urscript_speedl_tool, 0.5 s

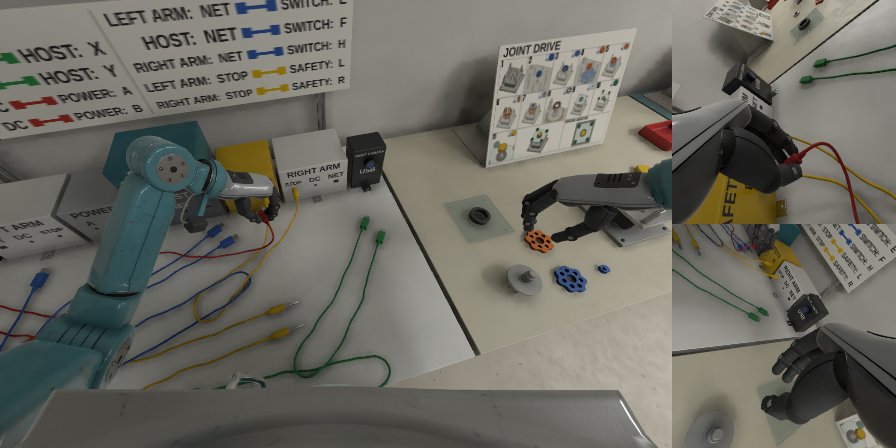R 356 374 250, 0 100 0, -77 0 64, 28, tips 16 26 125, 24 68 125, 6 69 125. L -155 454 335, -2 100 3, -83 0 -56, 8, tips 15 -36 124, 23 -59 125, 6 -59 125. Base. Head 0 55. Camera 546, 0 82 57, 100 0 0

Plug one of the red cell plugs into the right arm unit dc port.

speedl(in_tool([0.000, 0.000, 0.000, 0.00, 0.00, 0.00]), a=5) # right
rq_move(181) # right
set_thumb([0.000, 0.000, 0.000]) # right
set_index([0.000, 0.000, 0.000]) # right
set_middle([0.000, 0.000, 0.000]) # right
speedl(in_tool([0.018, -0.199, 0.011, 0.02, -0.01, 0.45]), a=5) # left
rq_move(255) # left
set_thumb([0.000, 0.000, 0.000]) # left
set_index([0.000, 0.000, 0.000]) # left
set_middle([0.000, 0.000, 0.000]) # left
set_base([0.000, 0.000, 0.000])
set_head([0.00, 0.00])
